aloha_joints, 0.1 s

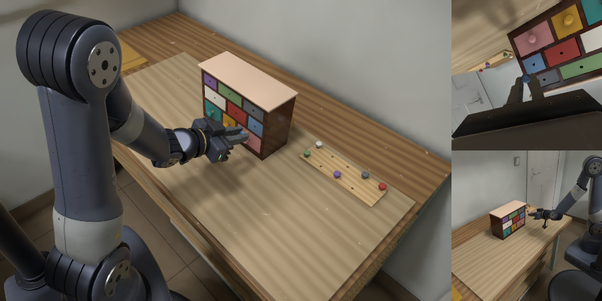R joints -35 23 126 -137 46 -15, 486 169 145, 94 7 -32, -3 99 11, 18. Torso joints 398. Base. Camera 116 -354 747, 37 59 -72, 85 -52 1
[-0.618, 0.401, 2.192, -2.387, 0.799, -0.270, 0.16, 0.398, 0.000, 0.000, 0.000]

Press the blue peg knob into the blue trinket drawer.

[-0.556, 0.475, 2.137, -2.596, 0.745, -0.269, 0.00, 0.398, 0.000, 0.000, 0.000]
